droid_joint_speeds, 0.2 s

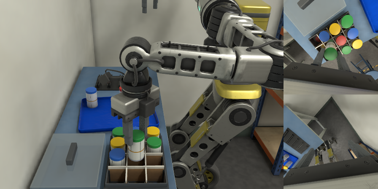R joints 108 73 -80 120 -71 110 -109, 331 -304 267, 0 0 -100, -34 -94 0, 110. L joints 98 107 -95 105 88 -94 -38, 271 542 132, 0 0 -100, -59 -81 0, 39. Torso joints 380. Base. Camera 191 1054 533, 11 -87 -48, -99 -13 1

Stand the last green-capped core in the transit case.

[0.00, 0.00, 0.00, 0.00, 0.00, 0.00, 0.00, 0.00, -0.04, 0.00, -0.06, 0.00, -0.01, 0.09, 0.00, 0.69, 0.000, 0.000, 0.000, 0.00]
